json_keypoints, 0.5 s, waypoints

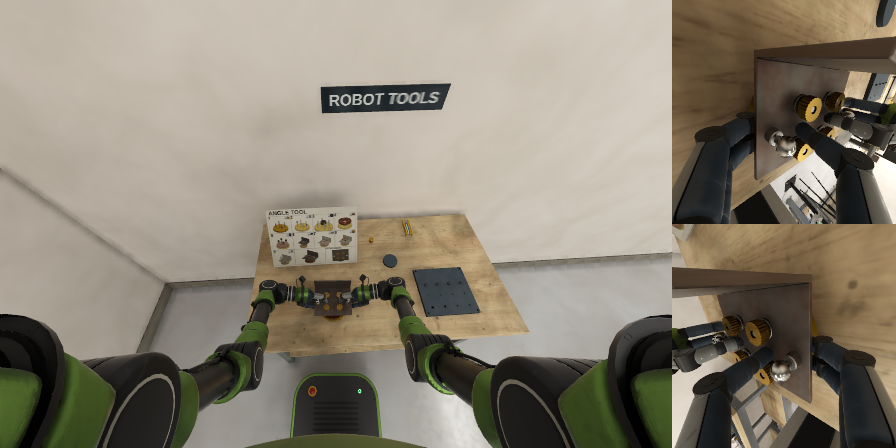R 445 -38 53, -2 64 -77, 1 -77 -64, 26, tips 0 -20 144, 12 21 145, -12 24 146. L 442 63 54, 2 -64 -77, 2 -77 64, 24, tips 0 21 145, 12 -20 146, -12 -20 146. Base. Head 0 52. Camera 110 0 1023, 62 0 -79, 0 -100 0
{"right": {"points": [447.5, -114.7, 145.1, 444.4, -20.3, 67.6, 445.0, -55.5, 38.2], "thumb": [0.0, -20.5, 144.2], "index": [11.5, 20.8, 145.3], "middle": [-11.5, 24.1, 146.2]}, "left": {"points": [440.0, 139.8, 146.1, 442.9, 46.3, 67.8, 442.1, 80.5, 39.5], "thumb": [0.0, 21.1, 145.2], "index": [11.5, -20.4, 146.2], "middle": [-11.5, -20.4, 146.3]}, "base": [0.0, 0.0, 0.000], "head": [0.001, 0.901]}

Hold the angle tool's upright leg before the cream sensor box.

{"right": {"points": [442.5, -114.4, 151.9, 443.3, -20.8, 73.8, 445.0, -53.4, 46.4], "thumb": [0.0, -18.9, 144.2], "index": [11.5, 19.4, 145.5], "middle": [-11.5, 19.5, 145.5]}, "left": {"points": [436.3, 141.2, 152.4, 442.6, 53.4, 69.5, 442.9, 75.7, 51.0], "thumb": [0.0, 14.3, 143.5], "index": [11.5, -15.2, 145.1], "middle": [-11.5, -15.0, 145.2]}, "base": [-0.1, 0.0, 0.000], "head": [-0.001, 0.901]}
